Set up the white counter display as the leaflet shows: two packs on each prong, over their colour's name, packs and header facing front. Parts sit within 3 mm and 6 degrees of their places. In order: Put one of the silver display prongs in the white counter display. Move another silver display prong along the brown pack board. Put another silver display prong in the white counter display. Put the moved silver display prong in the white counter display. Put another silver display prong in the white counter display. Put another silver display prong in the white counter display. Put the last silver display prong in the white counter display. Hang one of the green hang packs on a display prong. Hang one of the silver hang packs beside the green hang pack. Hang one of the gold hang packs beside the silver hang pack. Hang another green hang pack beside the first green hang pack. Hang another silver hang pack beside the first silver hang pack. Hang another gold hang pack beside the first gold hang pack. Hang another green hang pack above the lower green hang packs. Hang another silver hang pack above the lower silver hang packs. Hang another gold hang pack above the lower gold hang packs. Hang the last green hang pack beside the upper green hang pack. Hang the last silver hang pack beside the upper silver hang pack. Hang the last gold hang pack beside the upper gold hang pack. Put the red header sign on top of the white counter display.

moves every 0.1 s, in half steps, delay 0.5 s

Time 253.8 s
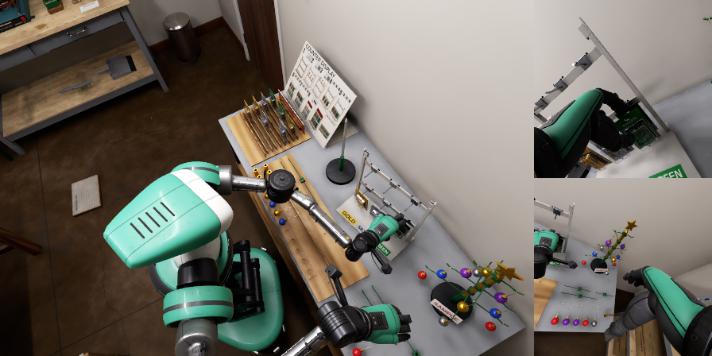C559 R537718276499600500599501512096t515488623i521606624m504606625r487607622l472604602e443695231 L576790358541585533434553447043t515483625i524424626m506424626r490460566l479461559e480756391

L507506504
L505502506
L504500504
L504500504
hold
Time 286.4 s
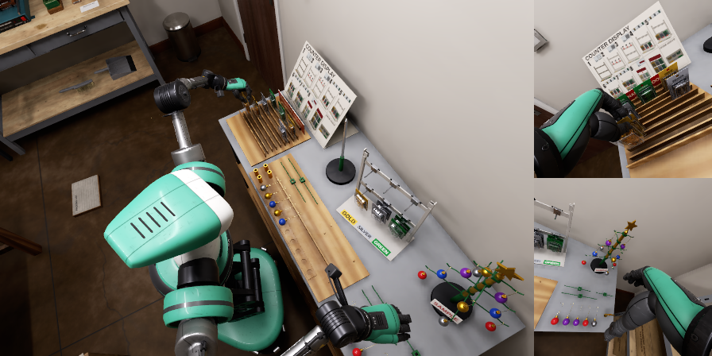C559 R537718276500600500599501512096t515488623i521606624m504606625r487607622l472604602e443695231 L441781523521598497411518458000t515460624i524448625m505449625r490458556l478458551e396693448

L533496430505510487500e382536479
L538496423506512483500e369566483
L547498418506512483500e396570488
L557498414506510486500e432556492
L568504414506506489500i498507497m500507497r500499500
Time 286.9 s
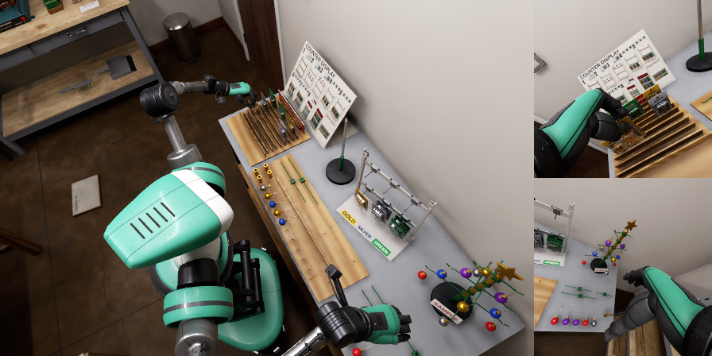C559 R537718276499600500599501512096t515488623i521606624m504606625r487607622l472604602e443695231 L449775504527596499410525464000t515460624i524448625m505449625r490458556l478458551e386686437

L572508419503502492500
L576510423500498494500
L577512428500496497500
L580514430500494497500
L584514435499492499500
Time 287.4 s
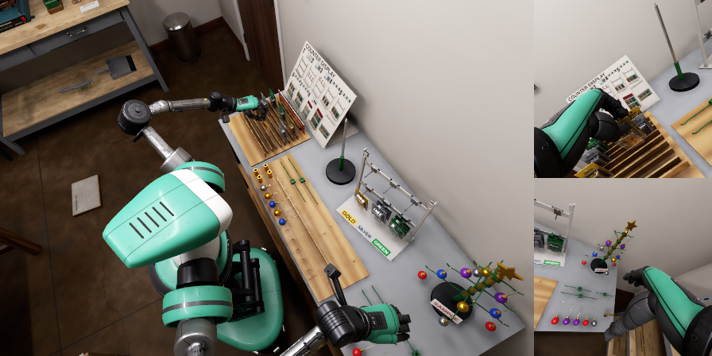C559 R537718276499600500599501512096t515488623i521606624m504606625r487607622l472604602e443695231 L466775479541591502412540475000t515460624i523448625m506449625r490457556l478458550e362701434

L586516436500490500500
L586518436500490500500
L584516432499488501500
L582516429499488501500
L576516426500488503500
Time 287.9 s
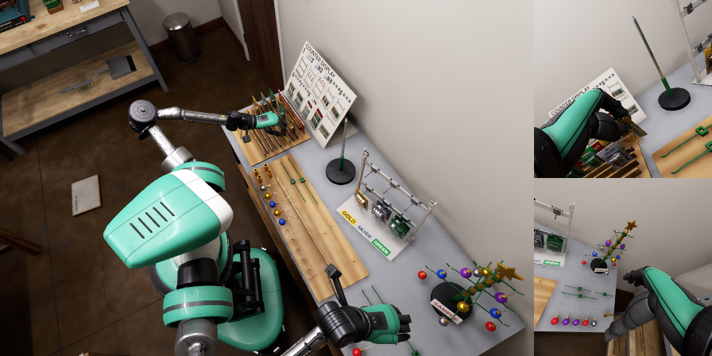C559 R537718276500600500599500512096t515488623i521606624m504606625r487607622l472604602e443695231 L488778460543590504414542470000t515460624i523448625m506449625r490457556l478458550e367710446

L571516420500486503500
L566516416500486503500
L561516413500486503500
L558514410498486504500
L555512407497486503500
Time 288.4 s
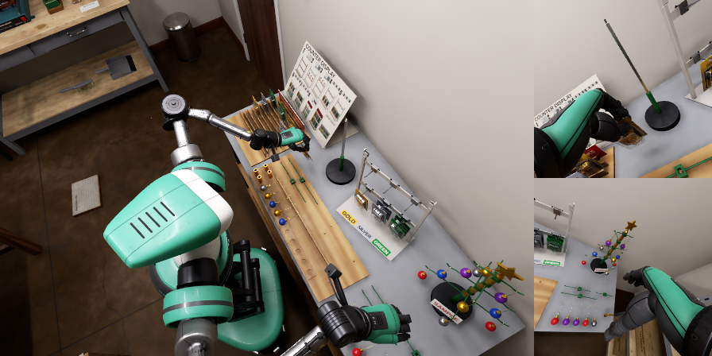C559 R537718276500600500599500512096t515488623i521606624m504606625r487607622l472604602e443695231 L508782443541591507417540461000t515460624i523448625m506449625r490457556l478458550e391728464

L553512404500488503500e626580445
L551512403501490501500e620562435
L554510403501492501500e610548424
L555512404500492500500e599538418
L557510414500492500500e585524418
